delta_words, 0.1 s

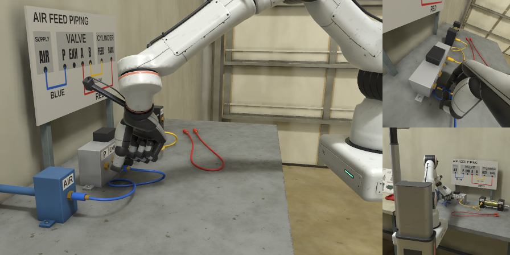R -176 342 850, -31 95 -7, 23 14 96, 0, tips 24 51 154, 26 80 156, 9 64 89, -14 60 80, -31 59 72. Camera 1232, 0 26 97, 100 -1 0

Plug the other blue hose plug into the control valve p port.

R left 1 up 1 open 1t502515493i503486492m500500500r500500500l501499500
